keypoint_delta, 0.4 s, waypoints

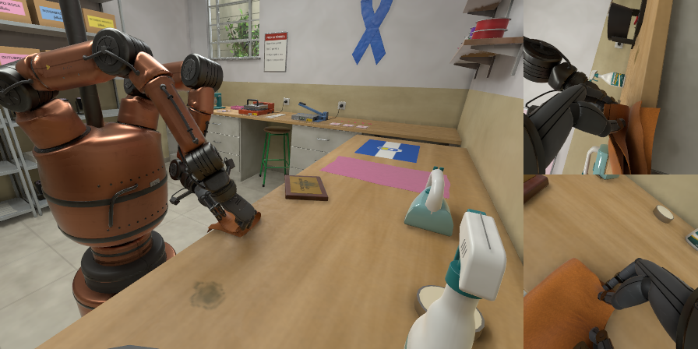R -41 374 591, -6 91 41, 87 25 -43, 0, tips 12 28 104, 15 39 104, 5 38 53, -8 36 47. L -110 362 617, 65 70 -28, -24 54 81, 18, tips 13 -24 104, 20 -54 105, 5 -55 105, -8 -34 55. Camera 1246, 1 36 93, 100 -2 0

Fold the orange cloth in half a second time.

R500500500t503522491i504480489m500500500r500500500 L489502483523486538520493523t500500500i500500500m500500500r500500500
